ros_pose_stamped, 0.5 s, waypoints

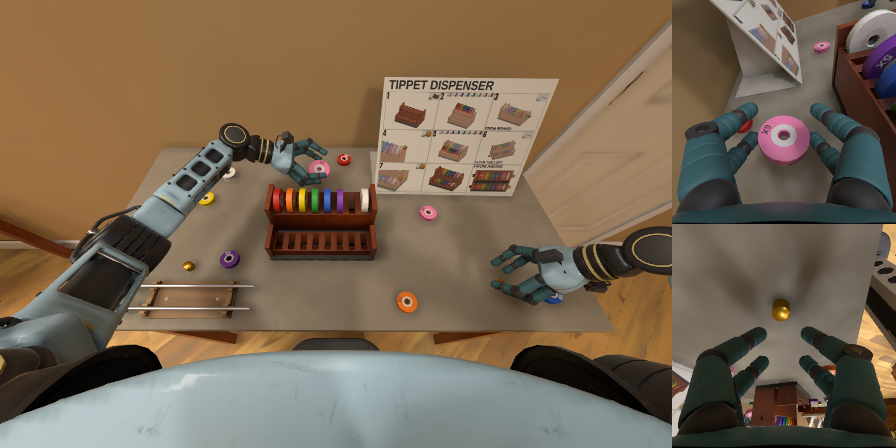R 285 -373 56, 15 40 -91, -94 35 0, 35, tips 19 -26 131, 19 25 131, -19 26 131, -19 -26 131. L 590 46 91, 11 -89 -44, -97 1 -26, 54, tips 19 35 131, 19 -35 131, -19 -36 131, -19 36 131. Base. Head 0 58. Camera 121 -1 540, 53 0 -85, 0 -100 0
right_pose: {position: {x: 0.2849, y: -0.3727, z: 0.0560}, orientation: {x: -0.558, y: 0.801, z: 0.124, w: 0.177}}
right_gripper: {position: 0.0347}
right_thumb: {thumb_x: 0.0186, thumb_y: -0.0255, thumb_z: 0.1307}
right_index: {index_x: 0.0186, index_y: 0.0254, index_z: 0.1312}
right_middle: {middle_x: -0.0186, middle_y: 0.0256, middle_z: 0.1312}
right_ring: {ring_x: -0.0186, ring_y: -0.0257, ring_z: 0.1310}
left_pose: {position: {x: 0.5902, y: 0.0460, z: 0.0907}, orientation: {x: 0.546, y: -0.651, z: 0.442, w: 0.288}}
left_gripper: {position: 0.0538}
left_thumb: {thumb_x: 0.0186, thumb_y: 0.0350, thumb_z: 0.1313}
left_index: {index_x: 0.0186, index_y: -0.0350, index_z: 0.1310}
left_middle: {middle_x: -0.0186, middle_y: -0.0357, middle_z: 0.1309}
left_ring: {ring_x: -0.0186, ring_y: 0.0356, ring_z: 0.1310}
base: {forward: 0.0000, left: 0.0000, turn_left: 0.000}
head: {pan: 0.001, tilt: 1.014}

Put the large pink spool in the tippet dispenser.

right_pose: {position: {x: 0.2850, y: -0.3729, z: 0.0560}, orientation: {x: -0.558, y: 0.801, z: 0.123, w: 0.177}}
right_gripper: {position: 0.0353}
right_thumb: {thumb_x: 0.0185, thumb_y: -0.0256, thumb_z: 0.1307}
right_index: {index_x: 0.0186, index_y: 0.0257, index_z: 0.1313}
right_middle: {middle_x: -0.0186, middle_y: 0.0254, middle_z: 0.1311}
right_ring: {ring_x: -0.0186, ring_y: -0.0254, ring_z: 0.1315}
left_pose: {position: {x: 0.5720, y: 0.0361, z: 0.1232}, orientation: {x: 0.351, y: -0.823, z: 0.427, w: 0.127}}
left_gripper: {position: 0.0534}
left_thumb: {thumb_x: 0.0186, thumb_y: 0.0349, thumb_z: 0.1316}
left_index: {index_x: 0.0186, index_y: -0.0347, index_z: 0.1314}
left_middle: {middle_x: -0.0186, middle_y: -0.0317, middle_z: 0.1309}
left_ring: {ring_x: -0.0186, ring_y: 0.0312, ring_z: 0.1311}
base: {forward: -0.0001, left: -0.0001, turn_left: 0.000}
